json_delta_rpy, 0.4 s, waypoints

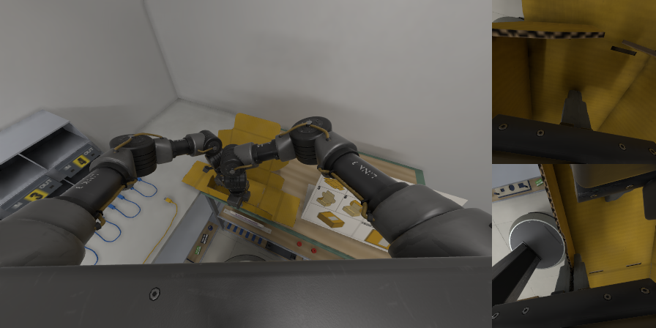R 405 16 62, -3 -6 -100, 91 -41 -1, 3. L 509 61 31, -10 -23 -97, 91 -41 0, 0. Base. Head -1 54. Camera 123 -1 756, 58 -1 -81, -2 -100 0

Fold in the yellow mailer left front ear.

{"right": {"position": {"x": 1.4, "y": -0.9, "z": -1.4}, "rotation": {"roll": 0.3, "pitch": -0.5, "yaw": 0.3}, "grip": 0.00}, "left": {"position": {"x": 0.0, "y": -0.3, "z": -8.8}, "rotation": {"roll": 0.0, "pitch": -0.2, "yaw": 0.5}}, "base": {"forward": 0.2, "left": 0.0, "turn_left": 0.0}}
